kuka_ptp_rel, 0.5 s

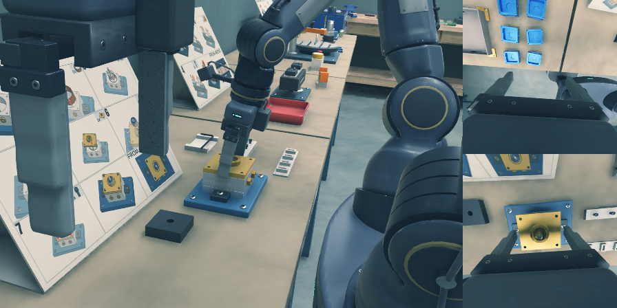R joints 0 17 14 128 -43 39 47, 369 -169 69, 17 0 -99, 1 -100 0, 99. L joints -9 -11 -19 97 -23 90 -11, 303 385 283, 0 0 -100, 0 -100 0, 110. Torso joints 530. Base. Camera 167 624 402, 23 -90 -36, -96 -27 7

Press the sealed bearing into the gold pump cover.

R: PTP_REL {A1 1.06, A2 -3.47, A3 1.84, A4 -3.19, A5 5.57, A6 5.27, A7 -6.13}
R: GRIP(93.5)
